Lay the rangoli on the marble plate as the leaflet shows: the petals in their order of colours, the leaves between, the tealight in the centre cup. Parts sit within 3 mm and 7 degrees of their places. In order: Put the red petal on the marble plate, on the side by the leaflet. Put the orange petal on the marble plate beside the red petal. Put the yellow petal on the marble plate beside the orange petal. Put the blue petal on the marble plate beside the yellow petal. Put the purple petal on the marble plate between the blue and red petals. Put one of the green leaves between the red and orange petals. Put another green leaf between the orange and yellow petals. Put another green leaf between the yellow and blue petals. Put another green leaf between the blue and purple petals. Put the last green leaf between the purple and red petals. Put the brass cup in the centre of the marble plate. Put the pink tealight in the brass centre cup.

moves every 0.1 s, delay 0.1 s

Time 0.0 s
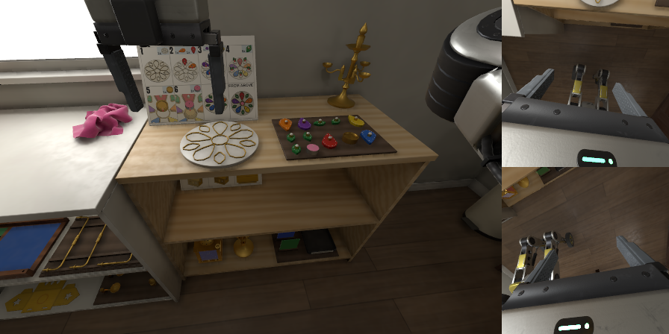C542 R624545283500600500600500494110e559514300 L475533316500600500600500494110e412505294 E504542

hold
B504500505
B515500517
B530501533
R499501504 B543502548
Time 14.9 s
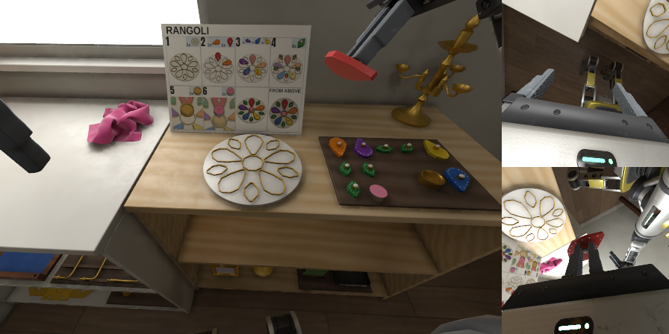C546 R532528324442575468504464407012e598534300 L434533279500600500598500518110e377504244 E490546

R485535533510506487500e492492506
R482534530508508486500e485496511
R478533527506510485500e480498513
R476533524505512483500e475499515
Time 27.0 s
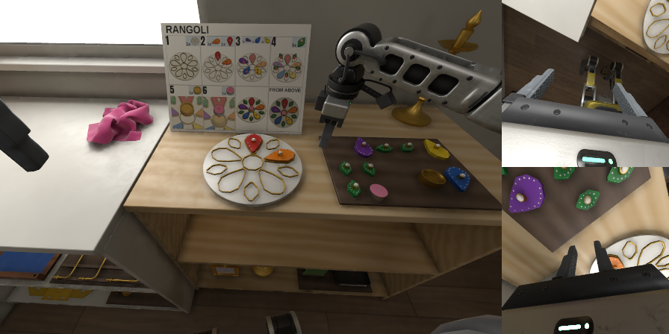C546 R555581349499600501467500406032e603536296 L435533278500600500598500518110e378504242 E490546

R569499506499466499500
R569498506500466499500
R570499505501466500500e519493478
R569501504500466500500e515492481
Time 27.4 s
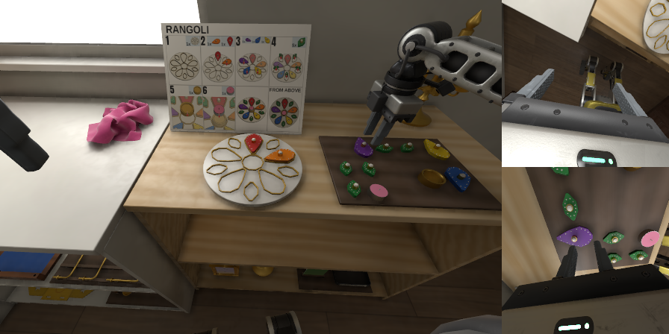C546 R582581351500600500511500401032e611535288 L435533278500600500598500518110e378504242 E490546

R568502504500466499500e509496488
R567505505500466499500
R566507505500467500500
R558507505500471500500
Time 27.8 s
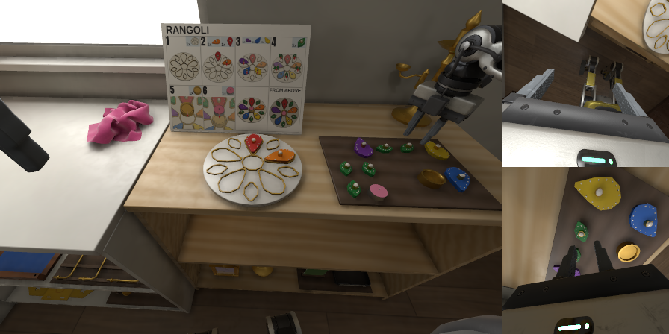C546 R616583354499600500563500422032e615534282 L435533278500600500598500518110e378505242 E490546

R546506504501476499500
R529504503501485499500
R514503503500492499500
R504501502
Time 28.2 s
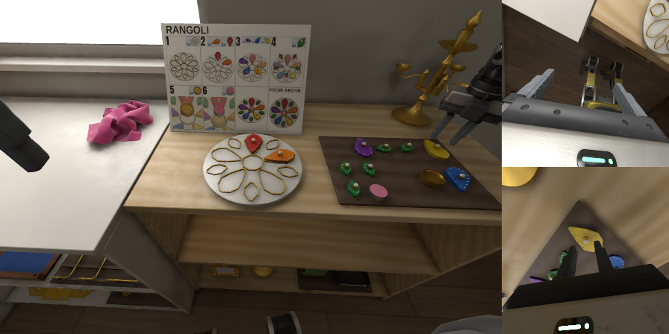C546 R631585355499600500580501440032e613534285 L435533278500600500598500518110e378504242 E490546

R500500501
hold
hold
R500504500
R500509500
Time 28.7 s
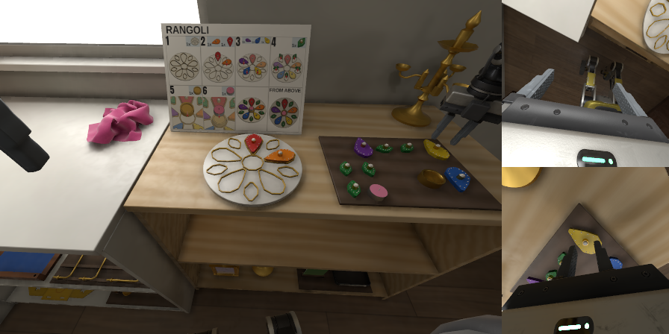C546 R631585355500600500581500441032e613534285 L435533278500600500598500518110e378504242 E490546

R501512500
R501513501
R500510501
R499506500
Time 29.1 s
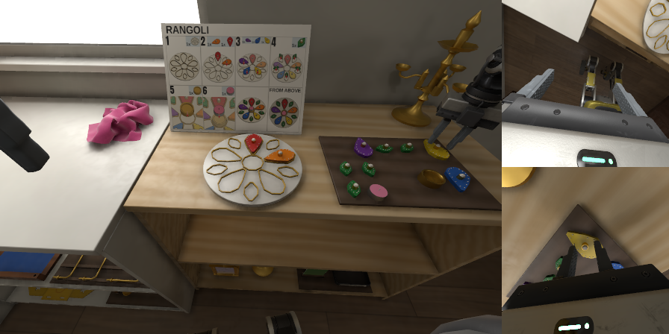C546 R631590355500600500581500441032e612536285 L435533278500600500598500518110e378504242 E490546

R500503500
hold
hold
R500500500500500500468
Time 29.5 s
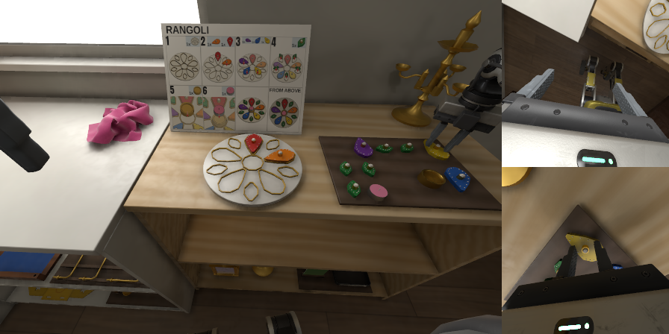C546 R631591355500600500581500441032e612536285 L435533278500600500598500518110e378504242 E490546

hold
hold
hold
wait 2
R500492500
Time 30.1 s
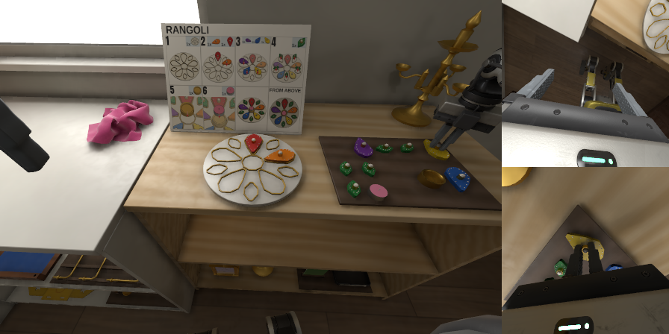C546 R631591355500600500581500441012e612536285 L435533278500600500598500518110e378504242 E490546

R500485500
R500483501
R500484501
R500490501
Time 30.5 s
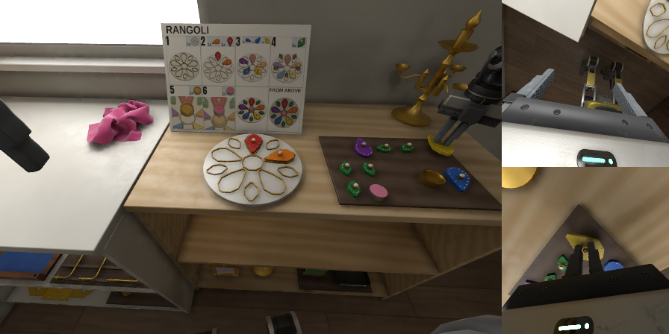C546 R631586355500600500581500441012e613534286 L435533278500600500598500518110e378504242 E490546

R501497500
hold
hold
R496499499
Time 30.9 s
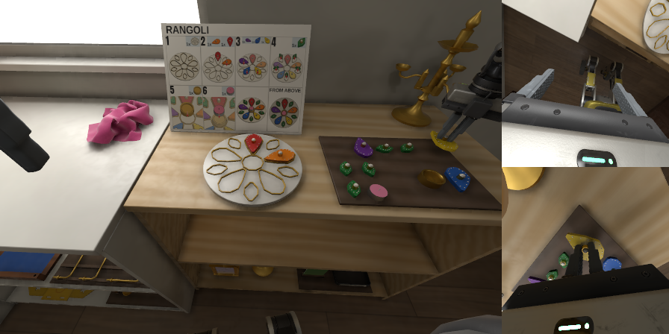C546 R631584355500600500581500441012e612533286 L435533278500600500598500518110e378504242 E490546

R491497497500499500500
R479495494500497500500
R466494492500496500500
R454493489500494500500
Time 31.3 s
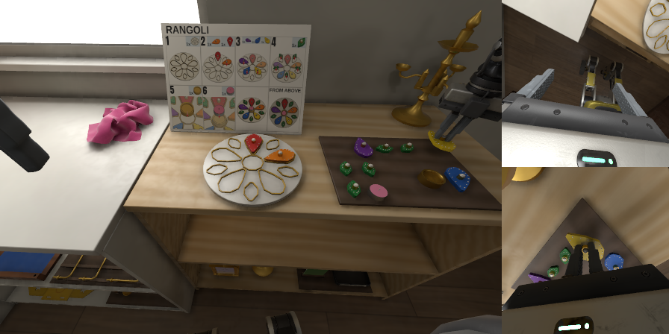C546 R627583354500600500582500443012e614533283 L435533278500600500598500518110e378504242 E490546

R445494487500493501500
R441497485499493501500
R440500484499493501500
R439500485500492501500
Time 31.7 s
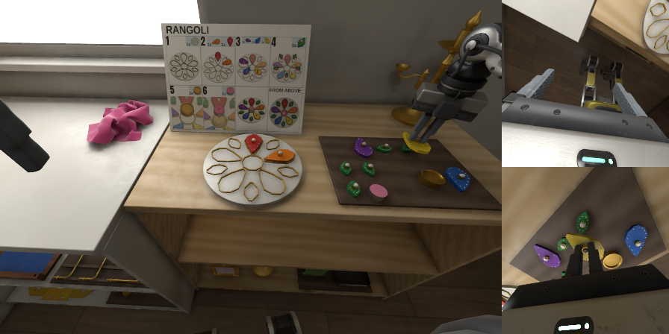C546 R604580349501600500587500451012e618533278 L435533278500600500598500518110e378504242 E490546

R439500485500492501500e496499507
R438501485499493501500e491499514
R438501487499493500500
R439501487500492500500
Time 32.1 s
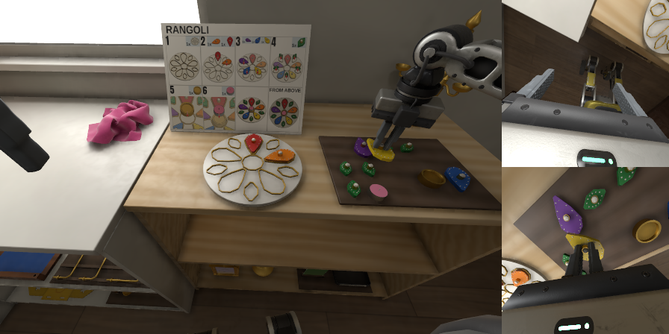C546 R577581342500600500592500461012e616534281 L435533278500600500598500518110e378504242 E490546

R440500486500492501500
R440501485500493501500
R440502484500493500500
R441501484500492500500
